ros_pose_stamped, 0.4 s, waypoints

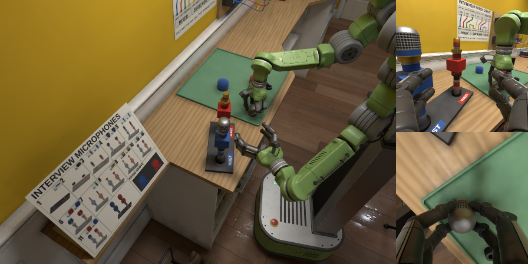R 364 -122 34, 0 0 -100, 64 -77 0, 19, tips 19 -17 146, 18 18 146, -18 18 146, -18 -17 146. L 372 136 159, 61 -79 0, -79 -61 0, 97, tips 18 56 147, 18 -57 147, -18 -56 147, -18 56 147. Base. Camera 435 830 946, 12 -64 -76, -98 -20 0
right_pose: {position: {x: 0.3637, y: -0.1222, z: 0.0341}, orientation: {x: -0.940, y: -0.342, z: -0.001, w: 0.002}}
right_gripper: {position: 0.0189}
right_thumb: {thumb_x: 0.0192, thumb_y: -0.0167, thumb_z: 0.1458}
right_index: {index_x: 0.0184, index_y: 0.0182, index_z: 0.1463}
right_middle: {middle_x: -0.0184, middle_y: 0.0176, middle_z: 0.1460}
right_ring: {ring_x: -0.0184, ring_y: -0.0172, ring_z: 0.1462}
left_pose: {position: {x: 0.3718, y: 0.1359, z: 0.1588}, orientation: {x: 0.636, y: -0.311, z: 0.634, w: 0.311}}
left_gripper: {position: 0.0969}
left_thumb: {thumb_x: 0.0180, thumb_y: 0.0563, thumb_z: 0.1472}
left_index: {index_x: 0.0184, index_y: -0.0567, index_z: 0.1470}
left_middle: {middle_x: -0.0184, middle_y: -0.0558, middle_z: 0.1467}
left_ring: {ring_x: -0.0184, ring_y: 0.0557, ring_z: 0.1468}
base: {forward: 0.0000, left: 0.0000, turn_left: 0.000}

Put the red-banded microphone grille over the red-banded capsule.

right_pose: {position: {x: 0.3640, y: -0.1221, z: 0.0436}, orientation: {x: -0.940, y: -0.342, z: -0.001, w: 0.002}}
right_gripper: {position: 0.0044}
right_thumb: {thumb_x: 0.0184, thumb_y: -0.0041, thumb_z: 0.1404}
right_index: {index_x: 0.0184, index_y: -0.0026, index_z: 0.1375}
right_middle: {middle_x: -0.0184, middle_y: -0.0019, middle_z: 0.1381}
right_ring: {ring_x: -0.0184, ring_y: 0.0026, ring_z: 0.1375}
left_pose: {position: {x: 0.3717, y: 0.1359, z: 0.1588}, orientation: {x: 0.636, y: -0.311, z: 0.634, w: 0.311}}
left_gripper: {position: 0.0968}
left_thumb: {thumb_x: 0.0181, thumb_y: 0.0564, thumb_z: 0.1472}
left_index: {index_x: 0.0184, index_y: -0.0564, index_z: 0.1471}
left_middle: {middle_x: -0.0184, middle_y: -0.0554, middle_z: 0.1464}
left_ring: {ring_x: -0.0184, ring_y: 0.0560, ring_z: 0.1468}
base: {forward: 0.0001, left: 0.0001, turn_left: 0.000}
